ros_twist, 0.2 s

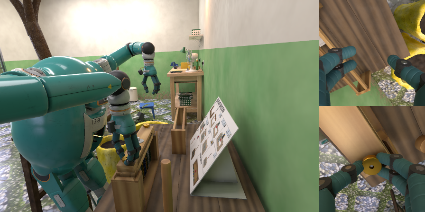R 365 -247 194, 0 0 -100, 87 -49 0, 16, tips 0 -19 145, 12 15 146, -12 14 146. L 315 296 292, 0 -1 -100, -86 51 0, 46, tips 0 32 145, 12 -31 146, -12 -31 146. Base. Camera 589 -726 504, -21 94 -28, 98 20 -6

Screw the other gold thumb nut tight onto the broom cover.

right_twist: {linear: {x: 0.000, y: 0.000, z: 0.000}, angular: {x: 0.00, y: 0.00, z: -1.19}}
right_gripper: {position: 0.001}
right_thumb: {thumb_x: 0.000, thumb_y: 0.000, thumb_z: 0.000}
right_index: {index_x: 0.000, index_y: 0.000, index_z: 0.000}
right_middle: {middle_x: 0.000, middle_y: 0.000, middle_z: 0.000}
left_twist: {linear: {x: 0.000, y: 0.000, z: 0.000}, angular: {x: 0.00, y: 0.00, z: 0.00}}
left_gripper: {position: 0.046}
left_thumb: {thumb_x: 0.000, thumb_y: 0.000, thumb_z: 0.000}
left_index: {index_x: 0.000, index_y: 0.000, index_z: 0.000}
left_middle: {middle_x: 0.000, middle_y: 0.000, middle_z: 0.000}
cmd_vel: {linear: {x: 0.000, y: 0.000}, angular: {z: 0.00}}
